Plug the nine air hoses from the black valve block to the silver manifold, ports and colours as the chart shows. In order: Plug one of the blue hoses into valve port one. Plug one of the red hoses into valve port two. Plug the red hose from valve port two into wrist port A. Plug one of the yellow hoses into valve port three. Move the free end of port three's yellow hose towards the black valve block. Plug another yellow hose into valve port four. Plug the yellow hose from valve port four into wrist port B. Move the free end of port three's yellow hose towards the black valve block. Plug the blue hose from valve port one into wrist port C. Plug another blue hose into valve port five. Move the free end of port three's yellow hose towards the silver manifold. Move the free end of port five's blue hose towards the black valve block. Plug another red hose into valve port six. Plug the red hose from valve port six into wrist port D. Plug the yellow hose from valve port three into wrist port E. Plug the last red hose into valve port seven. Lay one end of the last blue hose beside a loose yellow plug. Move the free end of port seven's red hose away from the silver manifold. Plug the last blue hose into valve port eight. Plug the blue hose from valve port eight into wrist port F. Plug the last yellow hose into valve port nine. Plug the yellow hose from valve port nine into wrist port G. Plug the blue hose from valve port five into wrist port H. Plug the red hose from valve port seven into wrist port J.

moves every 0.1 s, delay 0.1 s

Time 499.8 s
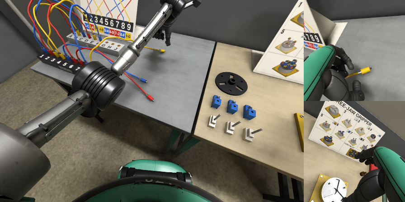C559 R630512276500600500557500582096t515488623i521606624m504606625r487607622l472604602e613506183 L514582386510599503538499407014t518474607i517433608m506457574r490460566l479461560e468557295 E505548

R499506498501500500500e498516503 L500503499501500500500e507522501
R500500498 Le505508500
hold
hold
hold
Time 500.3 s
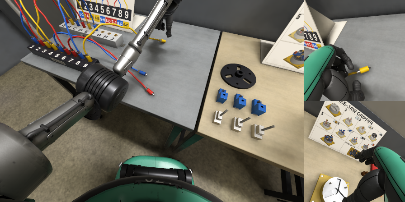C560 R630509274500600501557499582096t515488623i521606624m504606625r487607622l472604602e612505181 L514578384510599504538500407014t518474607i517433608m506457574r490460566l479461560e470558294 E505548

R500501501
L499509507e497497503
L497522517500499499500e493491508
L495532522500498499500e492487510
L494533519500498499500e494489507
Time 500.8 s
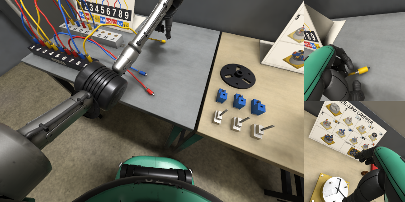C560 R630509274500600501557500582096t515488623i521606624m504606625r487607622l472604602e612505181 L513586389510599504539500408014t518474607i517433608m506457574r490460566l479461560e468555296 E505548

L496527513e497493504
L498521506501499499500e497497502
L500514502e496500501
L500507500e497500500
hold
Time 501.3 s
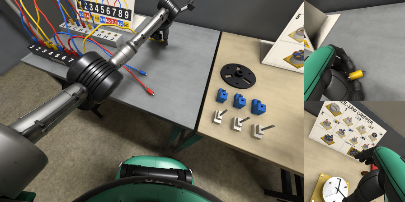C560 R630509274500600501557500582096t515488623i521606624m504606625r487607622l472604602e612505181 L512595392511599505540500408014t518474607i517433608m506457574r490460566l479461560e467553297 E505548

hold
hold
hold
hold
Lt500497500i500503500
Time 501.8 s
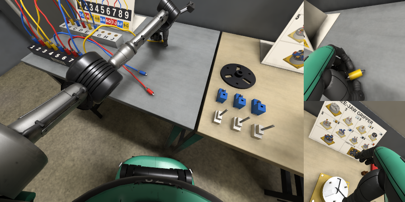C560 R630509274500600501557500582096t515488623i521606624m504606625r487607622l472604602e612505181 L512595392511599505540500408014t518474607i517433608m506457574r490460566l479461560e466553297 E505548

Lt500495500i501505500
Li501505500
Lt500497500i501505500
Lt500498500i500505500
Li500505500
Lt500498500i500505500
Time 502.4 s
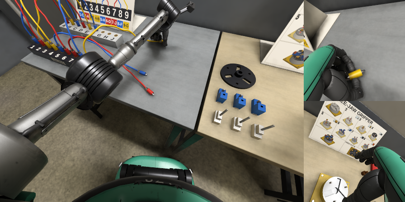C560 R630509274500600501557500582096t515488623i521606624m504606625r487607622l472604602e612505181 L512595392511599505540500408005t518468607i518440608m506457574r490460566l479461560e466553297 E505548

Lt500498498i501504498
Lt501488493i502511492m500500497r500499498l500500498
Lt502480488i504518486r500500497
L500497500t503479487i505519486m500500497l501500497
L500485500t503478488i505521487m500500497r500500497e496494504
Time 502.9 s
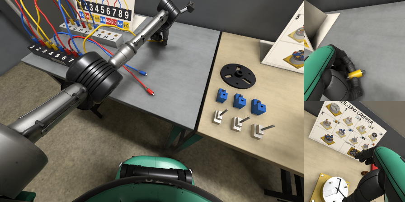C560 R630509274500600501557500582096t515488623i521606624m504606625r487607622l472604602e612505181 L512595392511599505540500408001t517466605i518442607m506457571r491460563l479461558e467553297 E505548

L500473499m500500497r500500497l501499497e493487507
L499478499i505521486m500500497e494489506
Lt503478486i505521484m500500497r500500497l500500498
L500500500m500500497l500500498
Lm500500497r499499497l500500498
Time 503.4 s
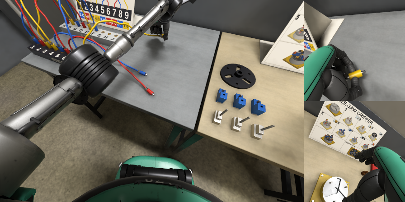C560 R630509274500600501557500582096t515488623i521606624m504606625r487607622l472604602e612505181 L512588392511599505540500408001t517466606i518443608m506456567r491460560l479460554e465549299 E505548

L500499500
Lm500499498l500499498
L497482498499511502500e484497504
L493453494499531504500m500499498r500499499e467492510
L484435486499541507500e455491510
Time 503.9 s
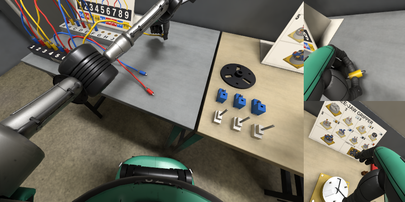C560 R630509274500600500557500582096t515488623i521606624m504606625r487607622l472604602e612505181 L511580391509600502524500403001t518466606i518443608m506455563r490459557l479459552e459548300 E505548

L474440475499538509500r500499499l500499499e453495506
L465456468500531512500
L457467467502527515500
L449474475504525517500r500498499
L441481487505523518500
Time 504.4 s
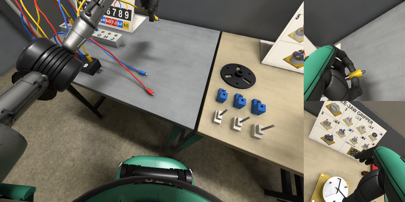C560 R630509274500600501557500582096t515488623i521606624m504606625r487607622l472604602e612505181 L495559379491600503474501404002t518466606i518443608m506455562r490458556l478458551e435548301 E505548

L437487500507521520500
L437493512509518522500
L440497519512516522500
L443501523514513522500
L446504525516511523500
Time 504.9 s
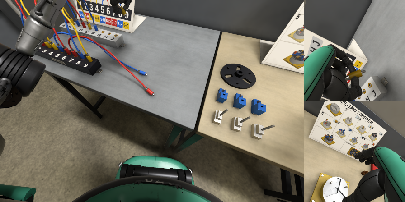C560 R630509274500600501557500582096t515488623i521606624m504606625r487607622l472604602e612505181 L464554383461588527444500417002t518466606i518443608m506455562r490457555l478458551e415547295 E505548

L449506527517508523500
L455511528518506523500
L461516530519505522500
L467518529517503519500
L471516527512502512500
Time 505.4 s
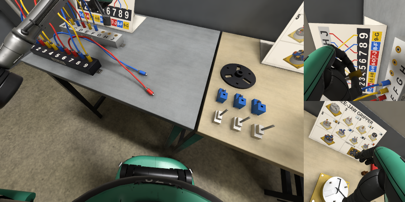C560 R630509274500600501557500582096t515488623i521606624m504606625r487607622l472604602e612505181 L438559400436552556434499425001t518466606i518443608m506455562r490457555l478458551e406550289 E505548

L480511519506501506500
L490505509503500502500
hold
L500499500
L500499500
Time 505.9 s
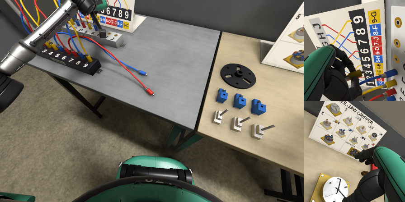C560 R630509274500600501557500582096t515488623i521606624m504606625r487607622l472604602e612505181 L432562405433545559433499425001t518466606i518443608m506455562r490457555l478458551e405551288 E505548

hold
L500503500
L501516500502500501500
L501531499503500502500
L502536499503500503500t503479487
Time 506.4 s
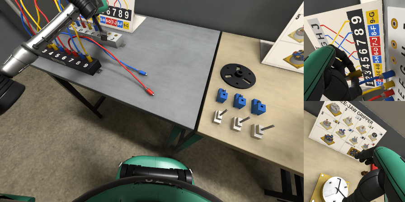C560 R630509274500600501557500582096t515488623i521606624m504606625r487607622l472604602e612505181 L433568405433543560434500425001t518466606i518443608m506455562r490457555l478458551e406554287 E505548

L501530500503500502500
L501522500
L500517499
L500509499
hold
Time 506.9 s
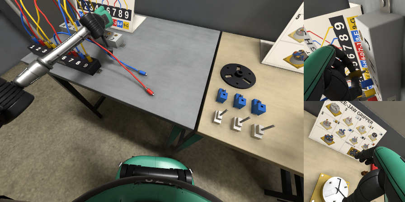C560 R630509274500600501557500582096t515488623i521606624m504606625r487607622l472604602e612505181 L433579404432540561434501425001t518466606i518443608m506455562r490457555l478458551e407559285 E505548

hold
hold
hold
hold
hold
